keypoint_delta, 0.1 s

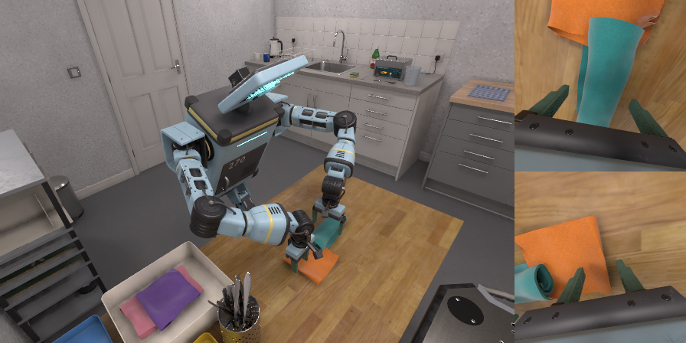R 122 857 690, 3 100 5, -67 6 -74, 57. L 260 849 873, -1 100 1, -77 -1 64, 109. Base. Camera 1651, -2 54 84, 100 4 0

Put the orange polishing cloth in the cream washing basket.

R501501498502500499496500504 L499502499 B500500500
